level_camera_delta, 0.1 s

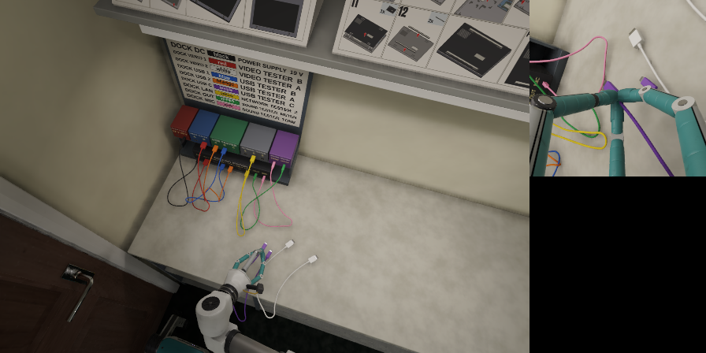R -7 1029 248, 42 59 69, -30 81 -50, 0, tips 0 -6 199, 5 2 201, -5 2 201. Base. Camera 1097, 1 88 47, 100 -1 0

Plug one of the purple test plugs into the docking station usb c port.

R437494512503489499500t500505498i491495496m509495496 B500500500
